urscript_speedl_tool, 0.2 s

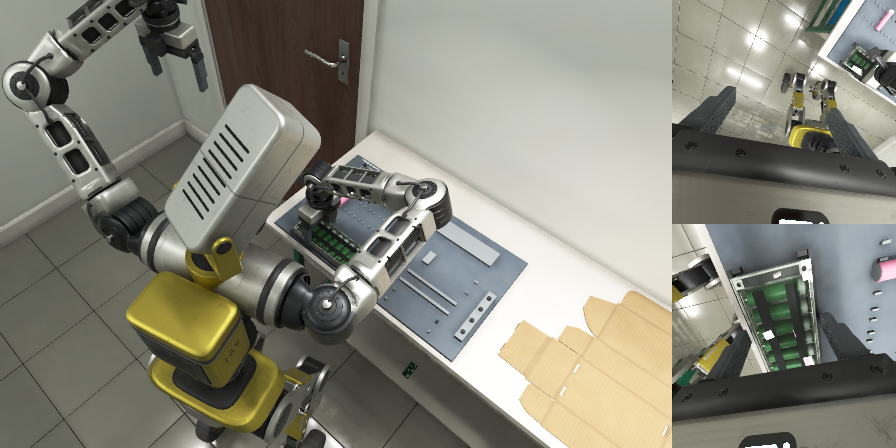R -25 1032 750, 0 100 0, 66 0 75, 86. L -324 628 854, 0 100 0, 90 0 -44, 110. Base. Camera 1076, 1 80 60, 100 -2 0

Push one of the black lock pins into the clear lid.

speedl(in_tool([-0.074, 0.022, -0.078, 0.00, 0.00, 0.00]), a=5) # right
rq_move(72) # right
speedl(in_tool([0.000, 0.000, 0.000, 0.00, 0.00, 0.00]), a=5) # left
rq_move(0) # left
set_base([0.000, 0.000, 0.00])
